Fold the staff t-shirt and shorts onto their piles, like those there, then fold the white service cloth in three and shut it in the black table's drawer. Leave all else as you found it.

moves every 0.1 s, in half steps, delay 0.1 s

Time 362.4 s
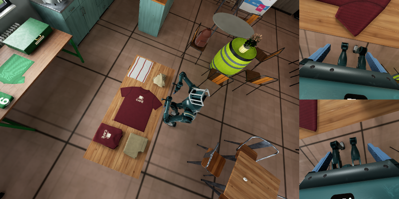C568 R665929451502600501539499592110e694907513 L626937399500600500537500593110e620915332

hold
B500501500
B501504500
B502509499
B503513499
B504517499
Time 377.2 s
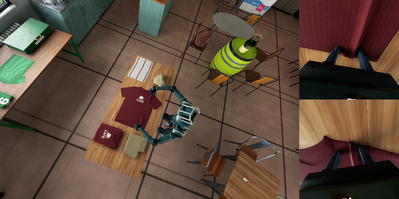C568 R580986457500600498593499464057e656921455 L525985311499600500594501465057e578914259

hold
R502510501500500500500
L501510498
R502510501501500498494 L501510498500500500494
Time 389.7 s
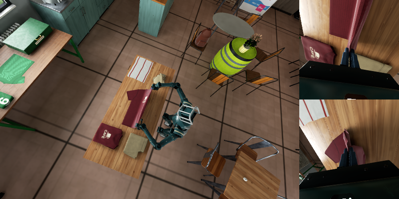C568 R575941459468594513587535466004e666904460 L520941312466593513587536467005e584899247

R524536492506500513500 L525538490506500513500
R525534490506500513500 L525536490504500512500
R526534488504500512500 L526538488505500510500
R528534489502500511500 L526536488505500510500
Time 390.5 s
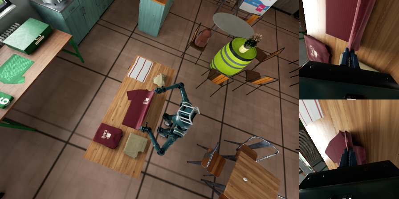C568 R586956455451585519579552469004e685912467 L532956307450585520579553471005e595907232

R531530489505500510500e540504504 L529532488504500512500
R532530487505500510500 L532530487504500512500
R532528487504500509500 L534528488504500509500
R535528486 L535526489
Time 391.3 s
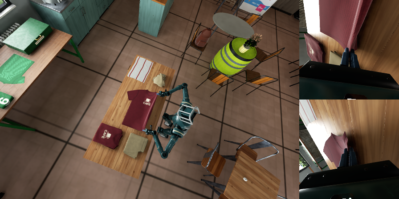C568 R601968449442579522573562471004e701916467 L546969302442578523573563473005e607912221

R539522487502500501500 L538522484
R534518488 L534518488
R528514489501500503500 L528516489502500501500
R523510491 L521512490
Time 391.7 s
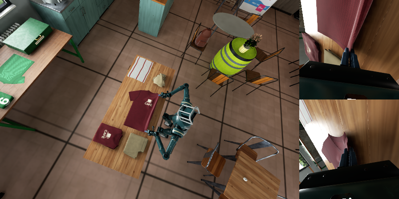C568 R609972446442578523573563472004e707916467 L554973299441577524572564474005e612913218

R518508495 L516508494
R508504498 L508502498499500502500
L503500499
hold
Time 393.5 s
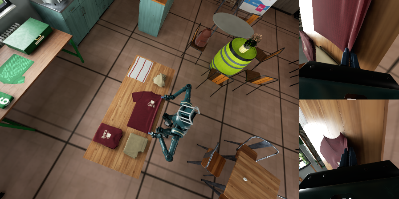C568 R624981442439575524570566473004e719916464 L568981293438575525570567475005e622912213

R516504494
R508502495
hold
hold
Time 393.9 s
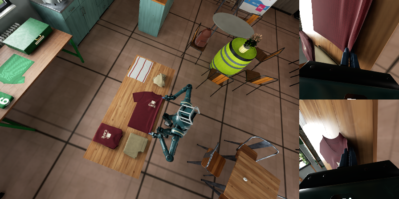C568 R626982440439575524570566473004e721915464 L569982293438575525570567475005e624912212

hold
R504494505499500497521 L499494494498500496520
R506488509500500493500 L498488489497500493500
R507488512499498494500 L499490487496500495500
R507494512498498496500 L500494488498500496500
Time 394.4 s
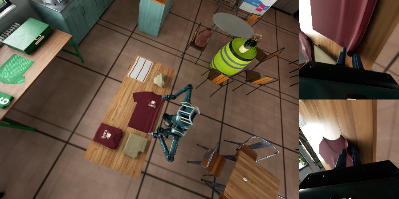C568 R627980442441577523572563473022e722915463 L569980291441577524572564474024e625911212

R508498514 L500494486
R508498517499500497500 L497496482499500497500
R509498523499500497500 L496498481e521500492
R511498524499500497500 L494500480499500497500e520502494
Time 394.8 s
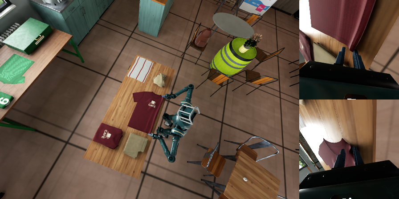C568 R629980445443579522574561473025e726913462 L569980288442578523574562473025e629910211

R512500526498500496504 L493500477498500496504e520500494
R511498528498500496506 L490498475498500496507
R502488523498502492500 L487488483495498492500
R493474515495502485511 L484476492494498487510
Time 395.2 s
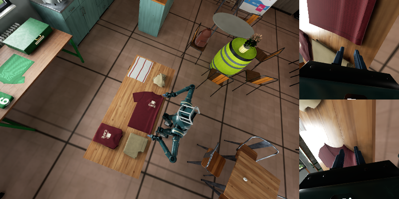C568 R631979451445581521576559471031e730911460 L567979283445580522576560473032e633910210

R483460513491500477500 L475460498491500477500
R476450515488500471512 L468448501488500471511
R469448516487500468500 L464446508489500469500
R464448515488500471506 L462448511489500469506
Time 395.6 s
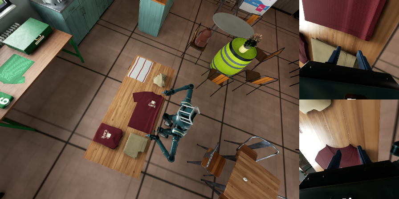C568 R627970454461591515585542467051e724912463 L561970283459590515585543469051e627911211

R460450515488500474500 L460450517489500472500
R454452516490500475505e411496517 L458452521490500475506
R448454514492500476500e405488511 L454454523491500477500e455492526
R444456514491500477506 L451456525491500477505e421490557
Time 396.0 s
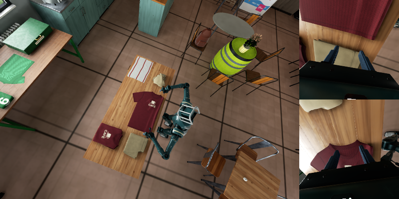C568 R618959458480598507591522465061e707913467 L552959286479597509591523466062e610910219

R441458515491500477500 L448458529489500476500e422486567
R438460515492500479500 L449464532489500476503
R449468510495500482500 L458470525492500483500
R461478506496500488500 L470480521495500490500
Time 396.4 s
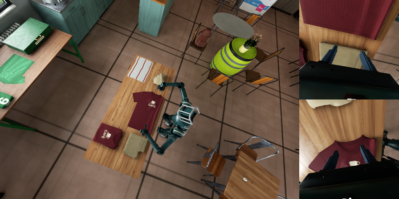C568 R605951460496600500593503464067e685910467 L541950293496600501594504465070e594907233

R481490504 L484490511496500495500
R494498501501500498505
hold
R500500500500500500500
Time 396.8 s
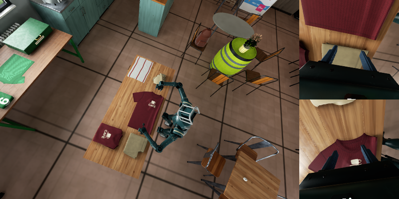C568 R602949461501600499593499464072e676908465 L538948295500600499594500465070e588906240

hold
hold
hold
R500500500500500500503 B504500500
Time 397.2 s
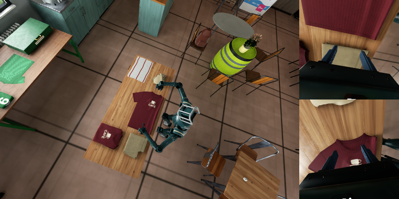C568 R602949461501600499593499464072e676908465 L538948295500600499594500465070e588906240

B516500500
R497502501500500500495 B532500500
B545499500
B551499500
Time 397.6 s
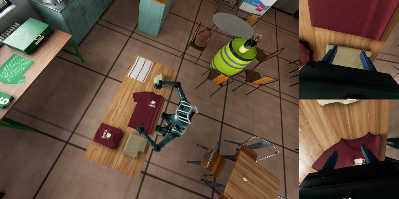C568 R593949465500600499593499464070e670908467 L530948298499600499594500465070e582906242

B549500500
B540500500
B526500500
B510500500
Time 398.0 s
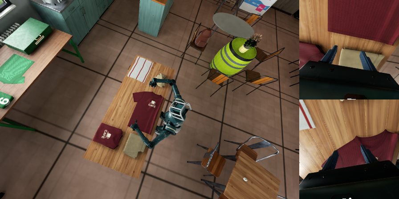C568 R575949473501600499593499464070e651908476 L512949307500600499594500465070e564906251

hold
hold
hold
hold
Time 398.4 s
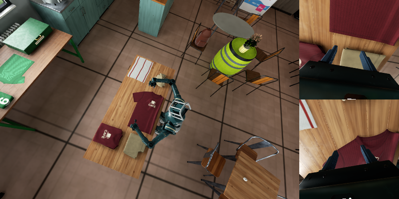C568 R574949473501600499593499464070e649908477 L511948307500600499594500465070e561906252

hold
R499502497500500500504 L500502500
R496512491 L501512506
R492526483 L502526511500500500503
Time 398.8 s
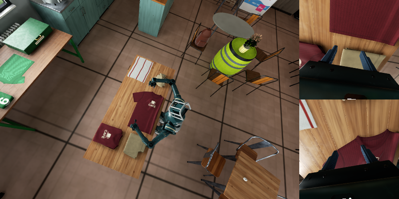C568 R574949473501600499593499464074e649908477 L511949307500600499594500465070e561906252

R490542475 L506544516
R488554466 L507556519500500500504
R488562466 L507560519
R487564473 L506562516
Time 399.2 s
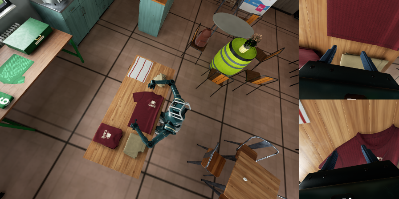C568 R572959467501600499593499464074e647912476 L512959311500600499594500465075e561908252

R491564477500502500505 L506564513
R493564481 L505564510
R495566485 L504566509
R495564490499500502497 L503564507501500498504e496514507
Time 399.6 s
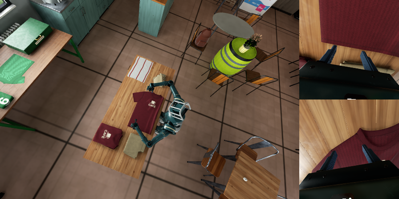C568 R570973462501600499593499464079e645917475 L514973313500600499594500465075e560913254

R497554493 L501554506
R499540497500500500500 L501538503502500501497
R499520497 L502522501
hold
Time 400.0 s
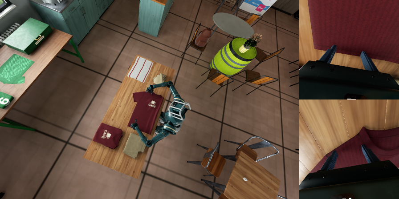C568 R569984461501600499593499464076e644922475 L514983314500600500594500465076e559916255

R500500500
hold
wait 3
R500504500 L500504500
R500508500 L500508500
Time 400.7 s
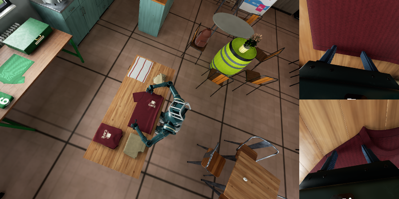C568 R569984461501600499593499464076e644922474 L514984314500600500594500465076e559916255

R500508500 L500510500
R500508500 L500508500
R500508500 L500508500
R500508500 L500508500
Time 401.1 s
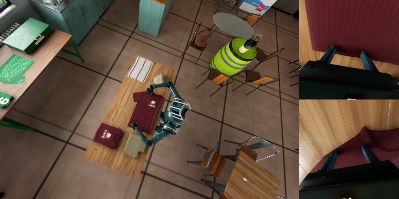C568 R569985461501600499593499464076e644923474 L514985314500600500594500465076e559917255

R500510500 L500508500
R503510499500500500493 L501510498498500499493
R504510498 L504508498
R507508497500500500490 L507508497500500500490
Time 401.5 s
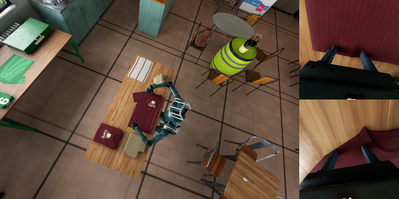C568 R570986461501600498593499464072e644923474 L514985314500600500594500465069e559917255

R507508497500500500493 L508508495
R508510498500500500490 L508508495500500500492
R508508498 L509510496
R508508498500500500492 L507508497498500499493
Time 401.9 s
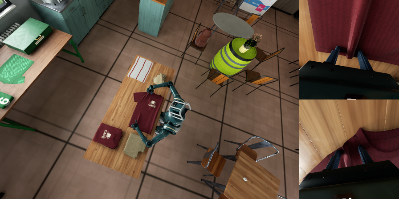C568 R571986460500600498593499464055e645923475 L516985314499600500594501465055e560917254

R509508496 L508508495
R507508497501500498493 L508508495500500500493
R508510498501500498500 L510508495
R508508498500500500493 L508508495500500500493
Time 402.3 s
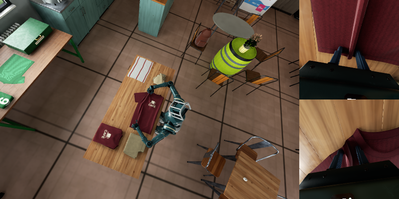C568 R572986460501600499593499464041e646923475 L517985313499600500594501465041e560917253

R509508496 L508510495
R508508498500500500493 L508508495499500497493
R509508496 L510508495499500497500
R508508498501500498493 L508508495500500500492
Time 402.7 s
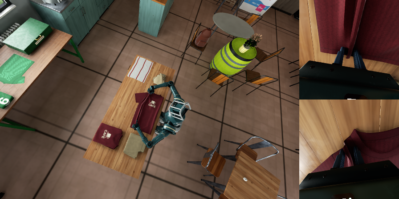C568 R574986459500600498593499464027e647923476 L519985312500600500594500465028e561917252

R509510496 L509508496
R508508498500500500493 L508510495498500499493
R509508496 L508508495
R508508498501500498494 L508508495498500499494
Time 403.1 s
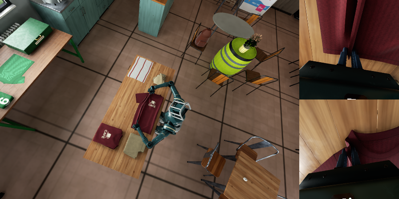C568 R575986458500600498593499464014e649923476 L520985312499600500594501465014e562917251

R511508498 L510508495
R509510496 L510510495501500498500
R509508496 L510508495
R509508496
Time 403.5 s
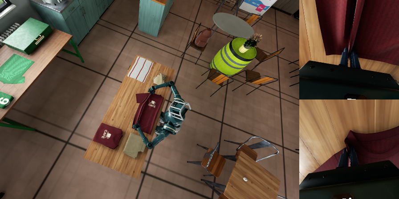C568 R576986458500600499593500464007e650922476 L521985311499600500594501465008e563917250

hold
R504510500 L504510498
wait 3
R504502500 L504502498
R507492500 L502492497
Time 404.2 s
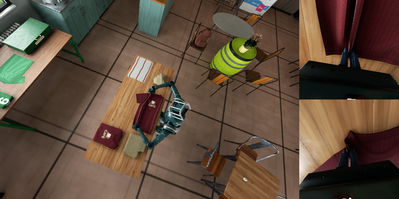C568 R577986457500600499593500464007e650922476 L522985311499600500594501465008e563917249

R507480500 L502478497498500499495
R506468499498500499495 L502466497498500499500
R509458496 L505456496498500499500
R512450496498500496500 L508450495498500496500
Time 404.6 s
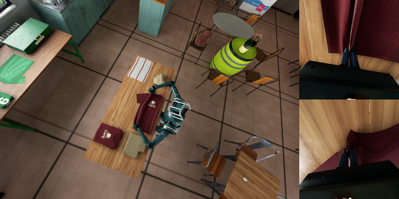C568 R578982457501600498593498464005e651921477 L522981311500600499594500465004e564915248

R515446495499500494500 L512448496498500496500
R515448495499500494500 L516448494498500496500
R516448494498500496500 L520448491499500494500
R519450493498500496500 L520450491499500494500
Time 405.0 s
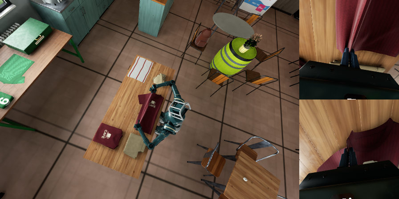C568 R581971456504600497593495464004e653917478 L525970310503600498594497465004e565913247

R520450494499500494500 L520450491496500495500
R523452493499500494500 L521452492496500495500
R525452490497500493500 L523452491499500494500
R528452489497500493500 L526452488499500494500
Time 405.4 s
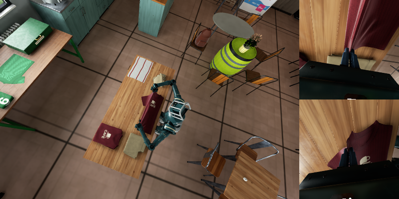C568 R586959455507600496593492464004e654914478 L530959308506600496593493465004e566910246

R528454489499500494500 L527452487497500493500
R529456488499500494500 L529454488497500493500
R532456487497500493500 L532456487497498493500e512482489
R534458488497500493500e517472504 L533460485e514482490
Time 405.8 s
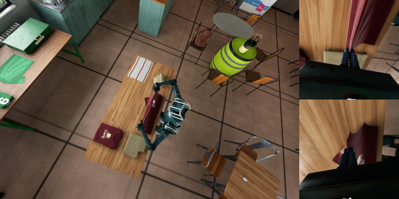C568 R592949452511599494592488464004e656911479 L535948305510599495593489465004e568908244

R536462488499500494500e521466501 L534462484498500496500e512492489
R537464486499500494500e519470500 L537464483497500493500
R540466485497500493500e523474501 L540466483497500493500
R543468485497500493500 L541468484497500493500
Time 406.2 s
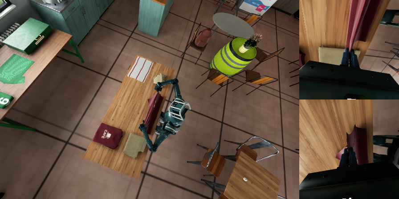C568 R600941449515599493592484464004e660905479 L543940302514599494593485466004e570906241

R545470481497500493500 L544470483497500493500e519486486
R545472481497500493500 L547472482497500493500e525474483
R547474482497500493500 L548474481497500493500e530472479
R548476483499500494500 L548478481497500493500e529476481
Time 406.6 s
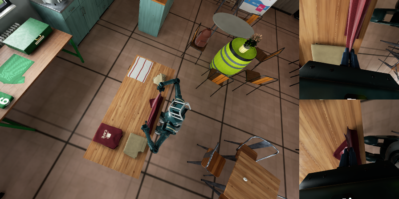C568 R609934445519598491591479464004e665902479 L553933298517598492592481466004e575902238

R546482484499500494500 L545482481497500493500e531476482
R543484485497500493500e527488498 L543484480497500493500e531482482
R540486485497500493500e528484497 L540486483e530484483
R536488485498500496500e525486497 L536488485498500496500e527484487
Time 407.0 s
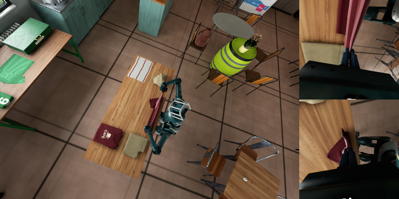C568 R619930442522597490590475465004e671900479 L563929294522597490591476467004e582898234

R529492488498500496500e520492498 L528492489498500496500e523484491
R523494491e513494499 L520494491498500496500e516490494
R512498496499500497500e507496500 L510496495e508494498
hold
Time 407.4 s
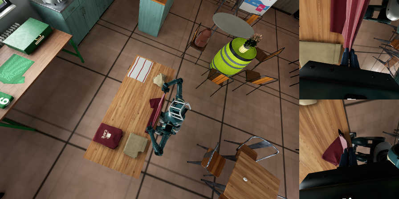C568 R626928439525596488590473465004e676898479 L569927291524597489591474467004e586895231

R500500500 L500500500
hold
hold
hold
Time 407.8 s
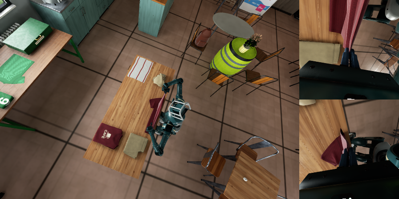C568 R626928439525596488589472465004e676898478 L570927291524596489591474467004e587895231

hold
hold
hold
hold
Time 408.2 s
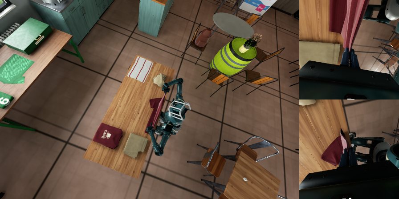C568 R626928439525596488590472465004e676898478 L570927291524596489591474467004e587895231

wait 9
R496502502499500497500 L496502500499500497500
R491506506 L492506502
R485510509499500494500 L486512503499500494500e488500507
R482514510497500493500 L481516504497500493500e484496511
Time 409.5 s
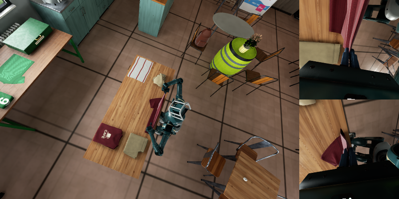C568 R625928439526596488589471465004e675898478 L569928291525596489590472467004e586894232

R478520512498500492500 L475522506496500491500e480494513
R474524514498500492500 L474524507496502491500e478492517
R473526513498498492500 L473528509497502493500e477494518
R475528510496500491500 L475530510497500493500e477496518
